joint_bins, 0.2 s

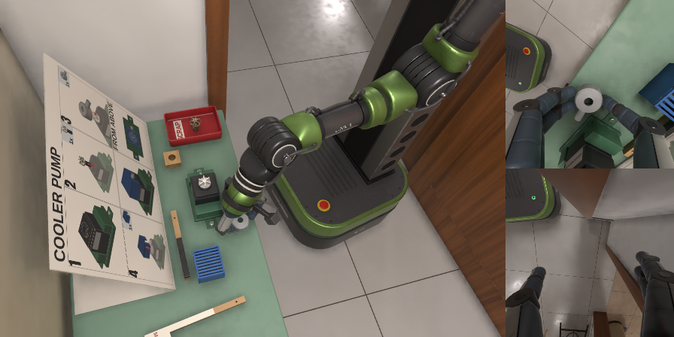R joints 17 16 60 -12 -114 -18, 453 -357 714, 0 0 -100, 100 0 0, 126, tips 0 -75 146, 12 74 147, -12 74 147. L joints 1 9 84 -15 -55 -157, 588 252 800, 0 0 -100, 94 34 0, 37, tips 0 26 144, 12 -28 145, -12 -28 145. Torso joints 666. Camera 780 554 1624, -29 -42 -86, -89 45 8

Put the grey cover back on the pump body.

128 128 128 128 128 128 255 128 128 128 128 128 128 128 128 128 128 128 128 128 128 128 70 128 129 128 128 129 128 128 128 128 128
